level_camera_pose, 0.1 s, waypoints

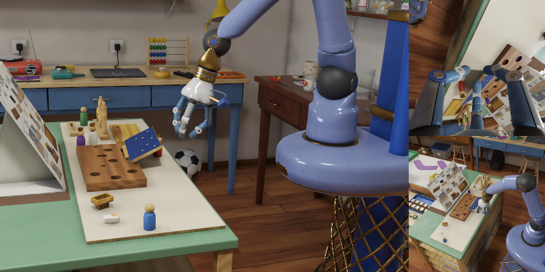R -36 392 1326, -30 95 -7, -91 -31 -28, 29, tips 0 -23 146, 19 11 146, -20 11 146. Base. Camera 521, 1 29 96, 100 -4 0
R491598581470595493409469472029t500500500i500500500m500500500 B500500500

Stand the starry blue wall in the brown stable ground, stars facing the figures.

R483600593448585489419447476042t500495500i506503501m494503501
